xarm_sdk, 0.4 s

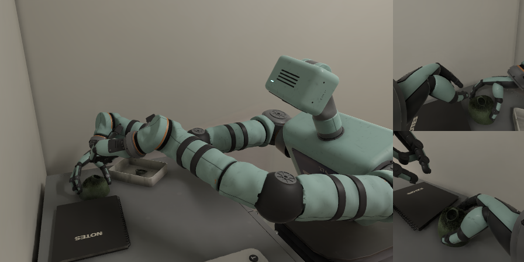R 777 -220 24, -13 65 -75, 98 21 0, 67, tips 13 0 105, 18 78 106, 4 82 105. L 755 -164 119, 24 -63 -74, -96 -3 -29, 4, tips 13 -27 105, 13 -52 105, 5 -37 61. Camera 800 597 460, -35 -87 -34, -93 38 0
right.set_servo_cartesian([777.0, -220.0, 24.5, 179.6, -41.6, 102.2])
right.set_gripper_position(705)
right.move_thumb(13.3, 0.4, 104.7)
right.move_index(17.8, 78.1, 105.5)
right.move_middle(3.9, 81.5, 105.4)
left.set_servo_cartesian([755.4, -164.1, 119.4, -158.4, -37.8, -102.0])
left.set_gripper_position(45)
left.move_thumb(12.7, -27.4, 104.6)
left.move_index(13.1, -51.6, 105.1)
left.move_middle(5.4, -36.9, 61.2)

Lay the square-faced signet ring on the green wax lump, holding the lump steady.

right.set_servo_cartesian([777.1, -219.8, 23.2, 180.2, -41.5, 101.7])
right.set_gripper_position(546)
right.move_thumb(14.0, 14.8, 104.9)
right.move_index(16.2, 69.6, 106.9)
right.move_middle(3.7, 75.5, 105.8)
left.set_servo_cartesian([740.7, -137.1, 147.2, -158.9, -37.8, -102.0])
left.move_thumb(12.6, -27.2, 104.6)
left.move_middle(5.4, -36.9, 62.2)
